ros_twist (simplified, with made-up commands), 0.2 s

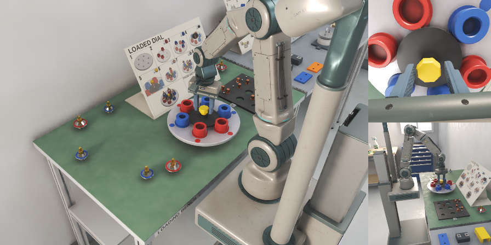R 394 -105 100, -1 0 -100, 95 31 -1, 46. Base. Camera -211 710 885, 50 -58 -64, -76 -65 0

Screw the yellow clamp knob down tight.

twist: {linear: {x: 0.000, y: 0.000, z: 0.000}, angular: {x: 0.00, y: 0.00, z: -0.02}}
gripper: {position: 0.024}
cmd_vel: {linear: {x: 0.000, y: 0.000}, angular: {z: 0.00}}
